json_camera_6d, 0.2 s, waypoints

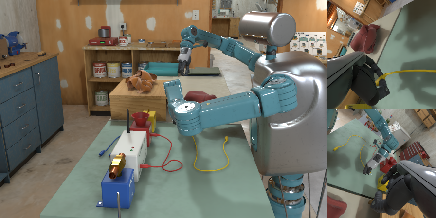R 103 -159 1583, 1 95 31, -41 29 -87, 12, tips 17 27 106, 18 66 108, 6 43 74. L 64 68 1482, -18 90 40, -46 28 -84, 0, tips 17 -36 105, 19 -57 108, 7 -45 62. Camera 570, 0 -95 -32
{"right": {"position": [0.103, -0.159, 1.583], "rotation": [0.913, 0.122, -0.390, -0.409, 0.286, -0.867], "gripper": 0.012, "thumb": [0.017, 0.027, 0.106], "index": [0.018, 0.066, 0.108], "middle": [0.006, 0.043, 0.074]}, "left": {"position": [0.064, 0.068, 1.482], "rotation": [0.867, 0.337, -0.367, -0.465, 0.278, -0.841], "gripper": 0.000, "thumb": [0.017, -0.036, 0.105], "index": [0.019, -0.057, 0.108], "middle": [0.007, -0.045, 0.062]}}

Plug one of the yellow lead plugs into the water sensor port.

{"right": {"position": [0.102, -0.159, 1.584], "rotation": [0.913, 0.122, -0.390, -0.409, 0.285, -0.867], "gripper": 0.013, "thumb": [0.017, 0.027, 0.106], "index": [0.018, 0.066, 0.108], "middle": [0.006, 0.043, 0.074]}, "left": {"position": [0.028, 0.065, 1.498], "rotation": [0.958, 0.246, -0.145, -0.220, 0.311, -0.925], "gripper": 0.000, "thumb": [0.020, -0.054, 0.095], "index": [0.022, -0.039, 0.095], "middle": [0.007, -0.045, 0.062]}}
